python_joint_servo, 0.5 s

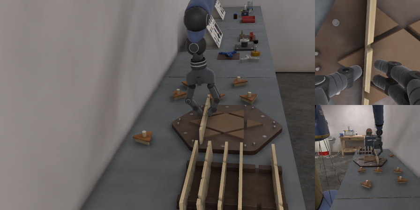R joints 98 24 -126 99 -57 8 -6, 724 -111 72, -10 2 -99, -98 19 10, 20, tips 0 -22 176, 15 21 178, -15 21 178. Torso joints 835. Camera 831 1173 669, 6 -91 -40, -100 -3 -7
arm.servo_j([1.713, 0.426, -2.200, 1.730, -0.996, 0.137, -0.101])
arm.gripper.move(0.020)
arm.move_thumb(0.000, -0.022, 0.176)
arm.move_index(0.015, 0.021, 0.178)
arm.move_middle(-0.015, 0.021, 0.178)
torso.move(0.835)

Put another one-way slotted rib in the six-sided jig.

arm.servo_j([1.765, 0.432, -2.194, 1.763, -1.014, 0.170, -0.080])
arm.move_thumb(0.000, -0.022, 0.177)
torso.move(0.832)
